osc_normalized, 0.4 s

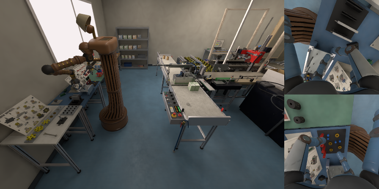R 418 -384 199, 0 1 -100, -66 75 0, 60, tips 0 -40 178, 146 0 157, 0 40 179, -146 0 157. L 422 185 190, 0 1 -100, 35 94 1, 18, tips 0 19 179, 145 0 159, 0 -19 178, -144 0 160. Base. Camera -602 1650 1101, -1 -82 -58, -100 1 0

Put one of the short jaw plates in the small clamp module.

[-0.001, 0.004, 0.002, 0.000, 0.000, 0.000, 0.38, 0.000, 0.000, 0.000, 0.000, 0.000, 0.000, 0.000, 0.000, 0.000, 0.000, 0.000, 0.000, 0.155, 0.313, -0.227, 0.014, 0.002, 0.505, 0.81, 0.000, 0.000, 0.000, 0.000, 0.000, 0.000, 0.000, 0.000, 0.000, 0.000, 0.000, 0.000, 0.000, 0.000, 0.000]
